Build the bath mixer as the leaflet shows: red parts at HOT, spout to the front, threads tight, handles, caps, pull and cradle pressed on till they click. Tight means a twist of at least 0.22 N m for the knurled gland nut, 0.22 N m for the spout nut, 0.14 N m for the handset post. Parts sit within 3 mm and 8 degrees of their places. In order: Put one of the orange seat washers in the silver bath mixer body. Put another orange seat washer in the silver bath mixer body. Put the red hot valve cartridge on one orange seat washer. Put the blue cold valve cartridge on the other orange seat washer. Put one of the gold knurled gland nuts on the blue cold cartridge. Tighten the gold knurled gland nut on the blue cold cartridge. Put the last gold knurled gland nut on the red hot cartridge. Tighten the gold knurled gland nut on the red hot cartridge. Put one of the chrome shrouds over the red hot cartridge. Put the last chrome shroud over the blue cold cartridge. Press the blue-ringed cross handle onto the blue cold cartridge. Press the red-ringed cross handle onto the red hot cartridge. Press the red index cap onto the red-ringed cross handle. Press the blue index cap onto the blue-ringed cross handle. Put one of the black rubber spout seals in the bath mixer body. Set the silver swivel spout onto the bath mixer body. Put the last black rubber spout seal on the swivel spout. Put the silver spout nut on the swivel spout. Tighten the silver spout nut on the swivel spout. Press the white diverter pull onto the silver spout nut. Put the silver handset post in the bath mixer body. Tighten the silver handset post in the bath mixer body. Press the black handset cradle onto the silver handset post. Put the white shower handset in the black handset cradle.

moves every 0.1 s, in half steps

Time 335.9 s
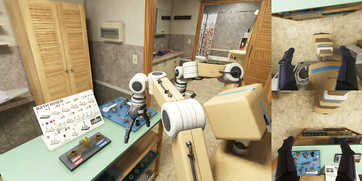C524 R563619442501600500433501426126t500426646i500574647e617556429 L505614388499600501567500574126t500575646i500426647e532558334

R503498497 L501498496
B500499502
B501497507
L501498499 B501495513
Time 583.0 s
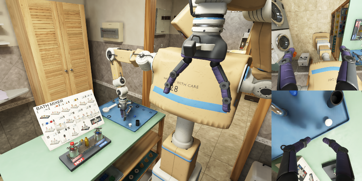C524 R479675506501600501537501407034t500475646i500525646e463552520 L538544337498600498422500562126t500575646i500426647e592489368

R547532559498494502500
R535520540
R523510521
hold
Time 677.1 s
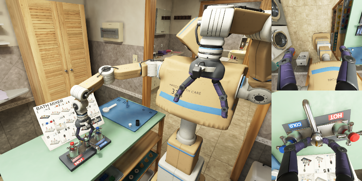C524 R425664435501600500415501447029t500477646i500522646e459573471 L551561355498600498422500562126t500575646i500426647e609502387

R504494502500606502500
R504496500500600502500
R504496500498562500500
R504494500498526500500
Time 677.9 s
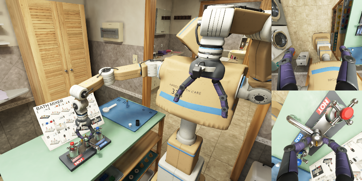C524 R425664435501600499400501500029t500477646i500522646e459576472 L551561355498600498422500562126t500575646i500426647e609502387

R506494501500474500500t500499500i500501500
R506494501500456500500t500497500i500503500
R504496502500430502500t500495500i500505500e499482494
R504496502500406502500t500493500i500507500
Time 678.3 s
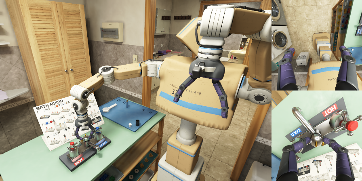C524 R425663435501600500408501460038t500472646i500526646e459574472 L551561355498600498422500562126t500575646i500426647e609502387

R504496504500394500500t500495500
R504496504500394500500t500498500i500503500
R504496502500392500500
R504496502500396500500
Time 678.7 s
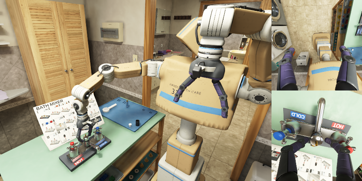C524 R425663435501600500463501407046t500469646i500531646e458571472 L551561355498600498422500562126t500575646i500426647e609502387

R504496502500396500500
R504496504500396500500
R504496502500394500500
R504496502500394502500
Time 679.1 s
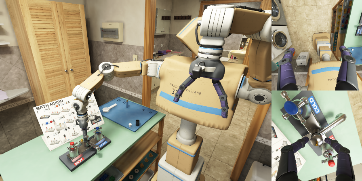C524 R425663434501600501539501408046t500469646i500531646e459568471 L551561355498600498422500562126t500575646i500426647e609502387

R504496502500394502500e499500494
R504496502500394500500
R504498502500392500500e501510494
R504496502500394500500
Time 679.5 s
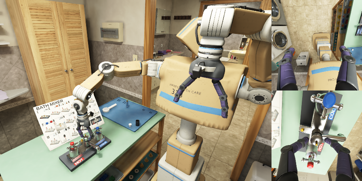C524 R425663434500600500593501463046t500469646i500531646e459568471 L551561355498600498422500562126t500575646i500426647e609503387

R504498504500396500500e501506494
R504496502500396500500
R504496502500392500500e503504492
R504496500500394500500
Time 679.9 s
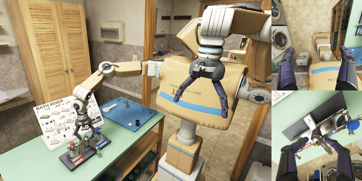C524 R426664435500600500592500540046t500469646i500531646e459568471 L551561355498600498422500562126t500575646i500426647e609503387

R504498502500396500500e503508492
R504496500498394502500
R504496502498392500500e500506496
R504496500500394500500
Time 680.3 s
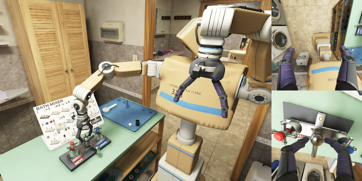C524 R426664435500600499538501593046t500469646i500531646e459568471 L551561355498600498422500562126t500575646i500426647e609503387

R504496502500394500500e503508492
R504494500500392500500
R504496502500394500500t500506499i500491498e503502492
R504496502500402500500t500503500i500498500
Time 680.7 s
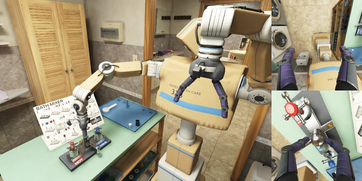C524 R426664435501600500461501592039t500472646i500527646e459568470 L551561355498600498421500562126t500575646i500426647e609503387

R504496502500438502500t500509498i500487497
R504494500500476502500t500499501i500502501
R504496502500496500500
Rt500496501i500504501
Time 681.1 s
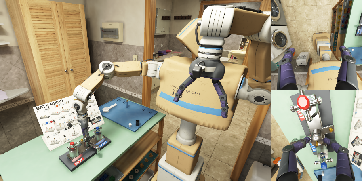C524 R425663435500600500444501583039t500472646i500527646e459567470 L551561355498600498422500562126t500575646i500426647e609503387

hold
Rt500505500i500494500
R504496504498506500500i500495500
R504496504498514500500t500507498i500490498
R504496502498530500500t500513495i500480493
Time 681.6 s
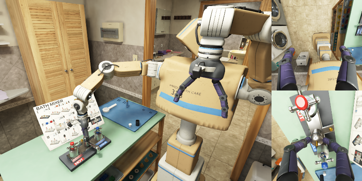C524 R426663435500600499448501586032t500476646i500525647e458567471 L551561355498600498422500562126t500575646i500426647e609503387

R504496502500548500500t500521491i500469486
R504496502500572500500t500521491i500468485
R504496500500594500500t500523491i500467485
R504496500500604500500
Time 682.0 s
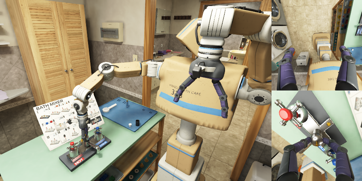C524 R426664435500600499496501600029t500478645i500523646e458569472 L551561355498600498422500562126t500575646i500426647e609503387

R506494499500606500500
R506494501500606500500
R504494502500606500500
R506494499500604500500
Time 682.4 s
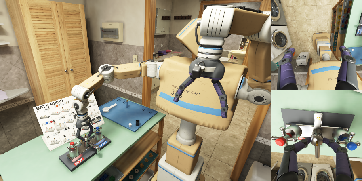C524 R426664435499600499567501574029t500478645i500523646e458572473 L551561355498600498422500562126t500575646i500426647e609503387

R506494499502608500500
R506494499500606500500e503504488
R506494499500606500500
R504494500500606500500e505496487
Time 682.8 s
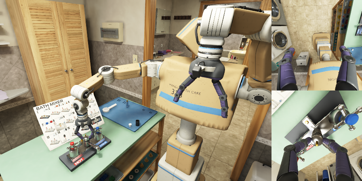C524 R425664434499600500600501506029t500478645i500523646e458574472 L551561355498600498422500562126t500575646i500426647e609503387

R504494500500608500500
R504494500500606500500e503500488
R504496500500606500500e503498488
R506496499500604500500
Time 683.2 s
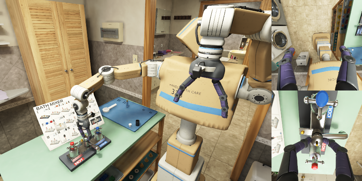C524 R425664435500600501575501434029t500478645i500523646e459573471 L551561355498600498422500562126t500575646i500426647e609503387

R506496499500606500500e503502490
R504496500500608500500
R504494500500606500500e503500492
R504494500500606500500
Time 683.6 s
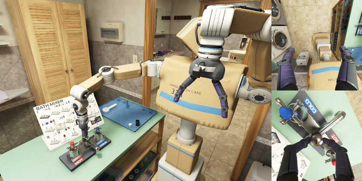C524 R425664435501600501507501400029t500477645i500522646e459574471 L551561355498600498422500562126t500575646i500426647e609503387

R504494500500606502500e501500494
R504494500500606502500
R504494500498606500500e500500496
R504496500498604500500
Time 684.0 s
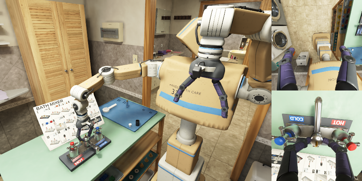C524 R425664435502600501434502425029t500477645i500522646e459574471 L551561355498600498422500562126t500575646i500426647e609503387

R504496500500604500500e503500492
R504496500500606500500
R504496500500600500500
R504496500500562502500
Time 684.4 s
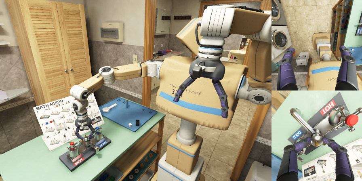C524 R425664435502600500400502491029t500477645i500522646e459575471 L551561355498600498422500562126t500575646i500426647e609503387

hold
R504494500498504500500
hold
hold
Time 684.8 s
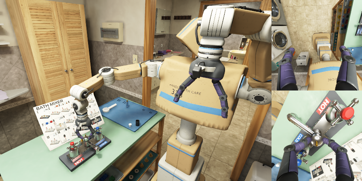C524 R425664435502600499400502502029t500477645i500522646e459575472 L551561355498600498422500562126t500575646i500426647e609503387

R504496500500496502500t500518494i500475490
R504496500500488502500t500506498i500491497
R504494500500474500500t500499500i500501500
R504496500500456500500t500497500i500503500
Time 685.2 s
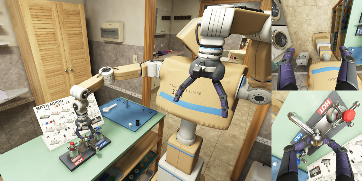C524 R425664435501600499400501493031t500476646i500523646e459575472 L551561355498600498422500562126t500575646i500426647e609503387

R504496502500428500500t500495500i500505500
R504496504500404500500t500494500i500507500
R504496504500396500500t500495500i500505500
R504496504500392500500e501482488
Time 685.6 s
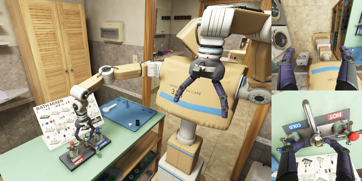C524 R425664435502600500424501435044t500469646i500530646e459573471 L551561355498600498422500562126t500575646i500426647e609503387

R506496503500392500500t500499500
R506496501500392500500
R504496502500394500500
R504496502500392500500
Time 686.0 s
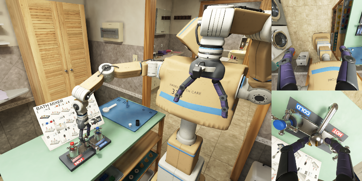C524 R425664434501600501494501400045t500468646i500530646e459569470 L551561355498600498422500562126t500575646i500426647e609503387

R506496501500394500500
R504496502500394502500e502498496
R504496500498392500500
R504498502500394500500e501506494
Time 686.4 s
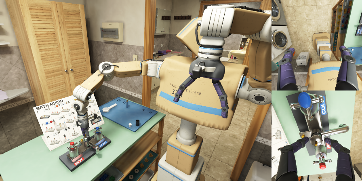C524 R425664434500600501567501426045t500468646i500530646e459568471 L551561355498600498422500562126t500575646i500426647e609503387

R504496500500394500500
R504496502500392500500e504508496
R504496502500390502500
R504498504500394502500e500504498
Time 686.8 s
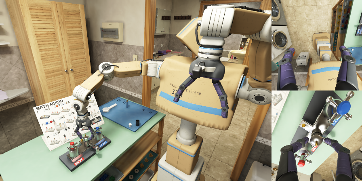C524 R426664434499600501600501496045t500468646i500530646e459568471 L551561355498600498422500562126t500575646i500426647e609503387

R504496502500394500500
R504496502500394500500e501502494
R504494502500390500500e502506496
R504496502500392500500
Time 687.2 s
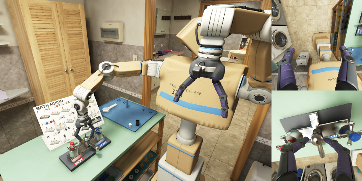C524 R426664434499600500573501568045t500468646i500530646e458568471 L551561355498600498422500562126t500575646i500426647e609503387

R504496502500394500500e501508494
R502496502500392500500
R502498504500392500500
R504496500498394500500e501500494
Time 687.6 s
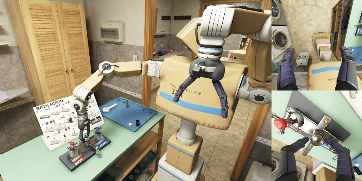C524 R426664435500600499502501600045t500468646i500530646e459567471 L551561355498600498422500562126t500575646i500426647e609503387

R506494499498394500500t500506499i500491499
R504496502500400500500t500503500i500498500e503506492
R504496500500436502500t500509498i500488497
R504496502t500499501i500502501
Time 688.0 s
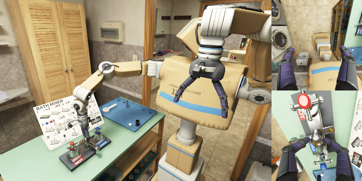C524 R426664435500600499440501580036t500473645i500526646e459568471 L551561355498600498422500562126t500575646i500426647e609503387

R504494502500496500500
Ri500504501
hold
R504496500500502500500t500505500i500494500
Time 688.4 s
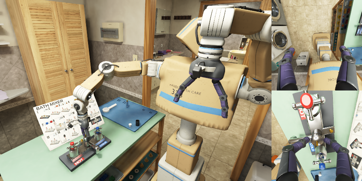C524 R426664435500600499439501579040t500471646i500528647e459567471 L551561355498600498422500562126t500575646i500426647e609503387

R504496500500508500500t500511500i500489500
R504496502500514500500t500506498i500492498
R504496502500528500500t500511495i500481493
R504496502500548500500t500519491i500469486
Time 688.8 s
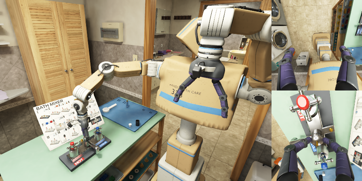C524 R426664435500600499448501586030t500477645i500524646e459568471 L551561355498600498422500562126t500575646i500426647e609503387

R504496502500574500500t500521491i500467485
R504496502500594502500t500522491i500466484
R506494501500606502500
R506494501500606500500
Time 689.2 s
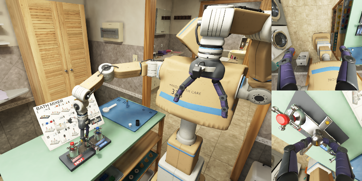C524 R426664435499600499510501600028t500478645i500523646e458571472 L551561355498600498422500562126t500575646i500426647e609503387

R506496499500606500500t500522491i500467485
R506496499500606500500
R506496499500608500500
R506496499500608500500e505508489
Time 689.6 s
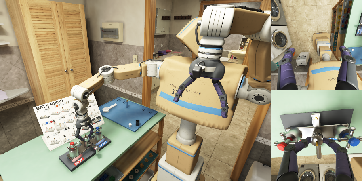C524 R425664435499600500578501563028t500478645i500523646e459574472 L551561355498600498422500562126t500575646i500426647e609503387

R506496499500606500500
R506494499500606500500e503498490
R506494499500606500500
R506494499500604502500e501498492
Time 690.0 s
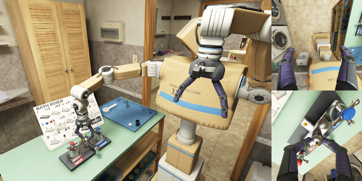C524 R425664435499600501599501489028t500478645i500523646e459574472 L551561355498600498422500562126t500575646i500426647e609503387

R506496499500584502500
R506496499498564500500e501498494
R506494499498552500500
R504496500500548500500
